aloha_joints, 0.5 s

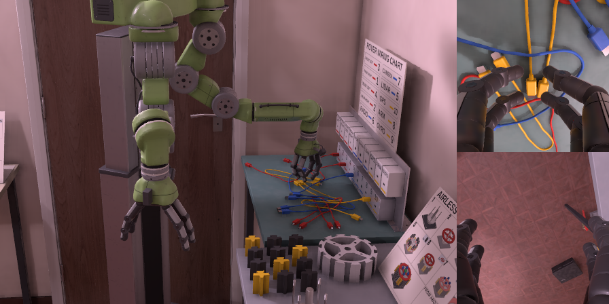R joints 63 5 75 39 105 165 38, 297 -618 265, 0 0 -100, 100 7 0, 126, tips 18 -74 147, 18 74 147, -18 74 147, -18 -74 147. L joints 22 -31 76 46 35 -110 67, 414 335 44, -1 1 -100, -59 -81 0, 21, tips 19 19 147, 18 -18 147, -18 -19 147, -18 19 147. Torso joints 822. Base. Camera 847 -1629 918, -33 87 -37, 93 36 1
[0.389, -0.544, 1.325, 0.795, 0.617, -1.928, 1.173, 0.17, 0.019, 0.019, 0.147, 0.018, -0.018, 0.147, -0.018, -0.019, 0.147, -0.018, 0.019, 0.147, 1.097, 0.082, 1.302, 0.679, 1.828, 2.880, 0.661, 1.00, 0.018, -0.074, 0.147, 0.018, 0.074, 0.147, -0.018, 0.074, 0.147, -0.018, -0.074, 0.147, 0.822, 0.000, 0.000, 0.000]

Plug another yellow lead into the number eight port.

[0.394, -0.503, 1.284, 0.767, 0.596, -1.889, 1.180, 0.17, 0.019, 0.019, 0.147, 0.018, -0.019, 0.147, -0.018, -0.019, 0.147, -0.018, 0.018, 0.147, 1.097, 0.082, 1.302, 0.679, 1.828, 2.880, 0.661, 1.00, 0.018, -0.074, 0.147, 0.018, 0.074, 0.147, -0.018, 0.074, 0.147, -0.018, -0.074, 0.147, 0.822, 0.000, 0.000, 0.000]
